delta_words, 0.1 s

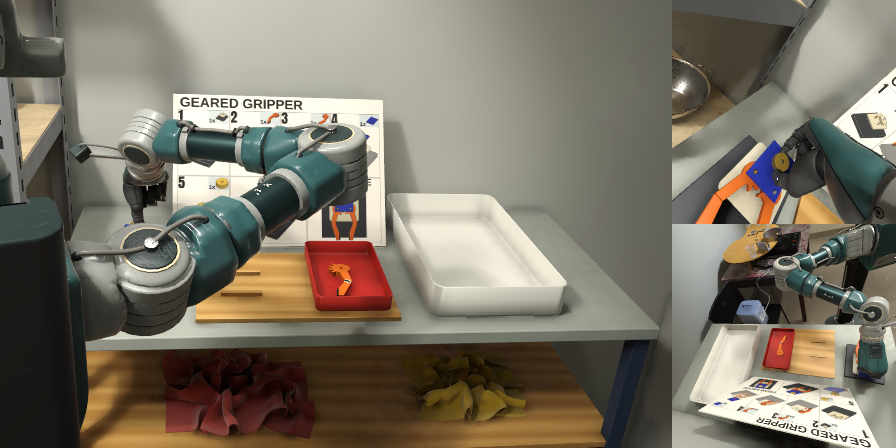R -316 574 1239, 0 100 2, -28 -2 96, 13, tips 13 28 124, 16 67 125, 6 45 63, -10 43 56, -22 41 51. Base. Camera 656, 3 41 91, 100 -7 0

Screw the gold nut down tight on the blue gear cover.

R right 1 down 1 tipnear 1 ccw 12 open 1t500499500i500501500m500499500r501500500l501499501
